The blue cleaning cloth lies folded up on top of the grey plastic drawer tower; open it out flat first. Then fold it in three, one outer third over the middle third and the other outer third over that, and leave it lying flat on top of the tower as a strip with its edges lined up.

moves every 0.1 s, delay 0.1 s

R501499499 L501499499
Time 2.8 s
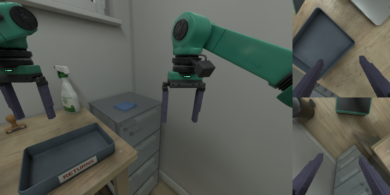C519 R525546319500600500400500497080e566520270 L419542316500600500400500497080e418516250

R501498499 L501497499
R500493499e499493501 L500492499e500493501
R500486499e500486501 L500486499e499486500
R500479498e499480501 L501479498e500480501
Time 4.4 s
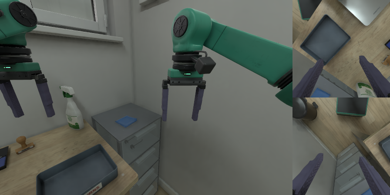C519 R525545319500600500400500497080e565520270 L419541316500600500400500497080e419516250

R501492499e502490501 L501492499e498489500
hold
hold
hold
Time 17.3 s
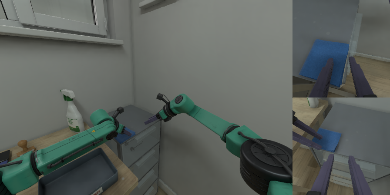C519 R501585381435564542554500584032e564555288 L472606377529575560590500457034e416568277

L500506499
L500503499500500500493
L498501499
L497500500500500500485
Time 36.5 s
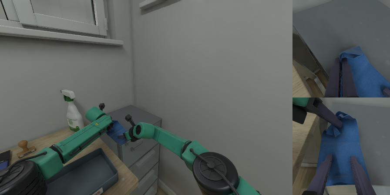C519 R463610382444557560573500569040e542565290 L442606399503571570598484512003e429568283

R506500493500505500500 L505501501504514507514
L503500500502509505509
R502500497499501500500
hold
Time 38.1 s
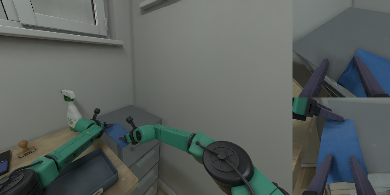C519 R466610379447557563576500565040e547558290 L431608409510550586599499489056e428574282

R501496498 L496487502505500501495
R501491498 L500478496499498500500
R500486498500499500496 L505472490493496500490
R497485492497496497500 L510474482489492500500
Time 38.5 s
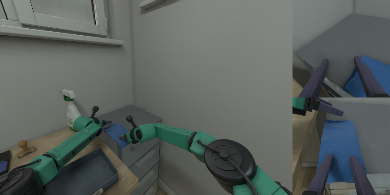C519 R467607378447558562576500565040e548556289 L431600409508551586600500491052e426571282

R494485487494492494495 L513480475487489500490e492482498
R491486484493490493500e489498498 L514483472487488500500
R491487483493490493497 L514484472487487500494
R492486484494490493500 L514484472487487499500
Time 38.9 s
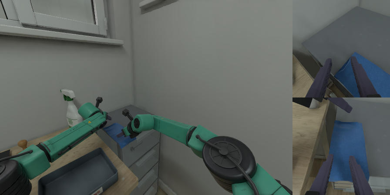C519 R463600373446568549567499575032e544554289 L436592398494565575600499509036e423563281

R493487484494491493500 L514485474487488499500
R495492489496494496500 L510491482491493500500
R499497495 L505497492
hold
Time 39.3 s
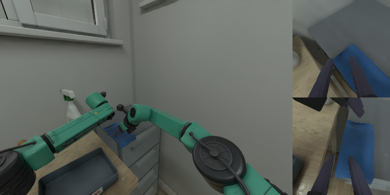C519 R461597369446574540559500580032e539553288 L440588392486574566598501520036e426559282

hold
hold
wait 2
R502499498 L501499498
hold
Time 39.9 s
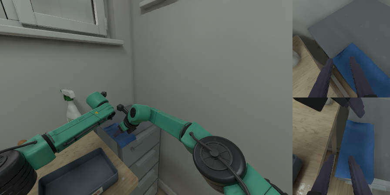C519 R461597369446574540560500580032e539553288 L440588392486574566598501520036e426559282

hold
hold
R501504497 L501510497501498500500
R500510497 L500522495503497500503
R499513498 L500527494503497501500
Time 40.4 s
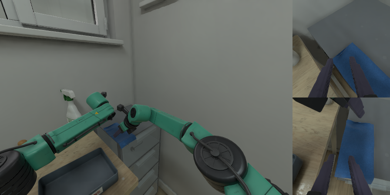C519 R461599369446574540560500580032e540554289 L440591391485574566598500521036e424562281

R499513499 L500527494503497501495
R500513498 L501526494503497501500
R501512497 L501525494503497500500
R501510498500500500500 L501519496
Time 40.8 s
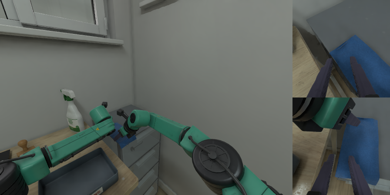C519 R460605369446574540560500580032e540557289 L440603389481570569597501526033e421568279

R501509498 L501512498501500500500
R501507498 L501507498
R501504498 L501503498
hold
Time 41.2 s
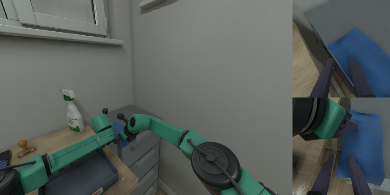C519 R460609369446574540559500580032e539559289 L440609388481569569596500527033e420570279

L501499499
hold
L501499499
R502499499500500500494 L501499499500500500493
R503499501 L503499500
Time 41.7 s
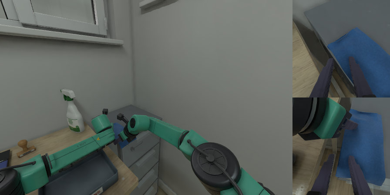C519 R460609369446574540560500580030e539559289 L440609388481570569596500526033e420570279

R505499503500500500489 L505498501500500500486
R505499503 L506498501
R504499502500500500491 L505499501500500501490
R504498502500500500491 L505499500500500501493
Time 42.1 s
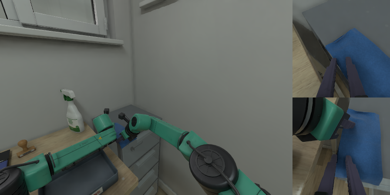C519 R461609371446574540559500580010e538560289 L442609389481570569596500526008e422570280

R504498502500500500495 L505498499501500500497
R504499501500500500495 L504498499
R503499501501500500505 L504499500
R502499500 L503500500500500500505
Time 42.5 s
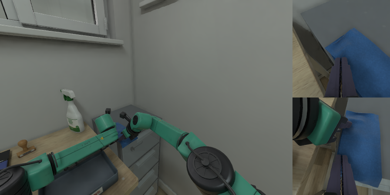C519 R463609372446574540559500580002e537562289 L444609390481569570596500526002e423570281

hold
hold
R501499498500500500495 L501499498500500500495
hold
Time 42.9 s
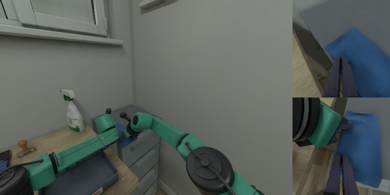C519 R463609373446574540559500580004e537562289 L444609390481569570596500526001e423570281

hold
hold
R502498497 L500498499
R502493498 L501493499
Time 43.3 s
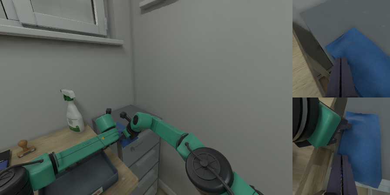C519 R463609372446574540559500581002e537562289 L444609390481569570596500526001e423570281

R502487499 L502487500
R502482499 L503482500
R503481499 L503480500
R503487499 L502486500
